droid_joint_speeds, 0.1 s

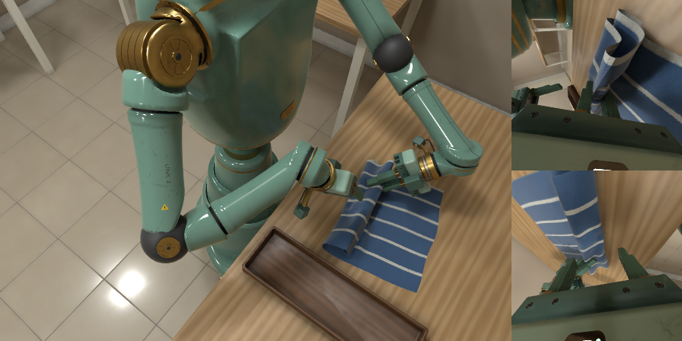R joints 27 38 -59 126 57 -82 -10, 348 -59 99, 31 45 -84, -91 -13 -40, 76. L joints 48 5 -48 39 128 -125 -5, 396 44 38, -63 -52 -58, 64 8 -77, 16. Torso joints 448. Base. Camera 452 -533 878, -33 43 -84, 80 60 0

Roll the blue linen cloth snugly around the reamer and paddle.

[0.29, -0.03, 0.03, -0.25, 0.66, -0.10, -0.15, 0.31, -0.04, 0.01, 0.05, -0.05, -0.10, 0.17, -0.12, 0.88, 0.000, 0.000, 0.000, 0.00]
